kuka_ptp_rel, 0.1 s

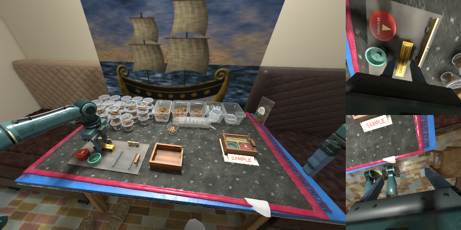R joints 89 79 -64 124 -75 111 -132, 327 -336 236, 0 0 -100, 0 -100 0, 110. L joints 73 65 -79 85 83 -84 109, 480 422 44, 1 0 -100, 100 -1 1, 38. Torso joints 255. Base. Camera 117 13 497, 82 13 -55, 15 -99 0

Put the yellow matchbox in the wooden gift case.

L: PTP_REL {A1 -0.22, A2 -0.10, A3 -0.05, A4 -0.14, A5 -0.08, A6 0.26, A7 -0.02}
